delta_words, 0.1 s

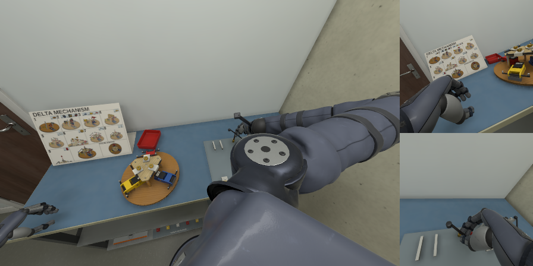R 211 543 522, -32 94 14, 39 -1 92, 2, tips 15 40 125, 24 56 126, 7 56 126, -9 40 59, -20 38 54. L -545 564 120, 27 88 38, 19 34 -92, 20, tips 15 -30 124, 21 -64 126, 4 -64 125, -12 -65 122, -27 -67 110. Base. Head -55 46. Camera 665, 0 72 70, 100 0 0

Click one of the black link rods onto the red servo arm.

R left 40 up 1 near 8 tipnear 1 ccw 10 tipright 1 close 2t501512496i499495497m499495498r500500500l501500500 L close 1t500500500i500500500m500500500r500499500l500499500 B500500500
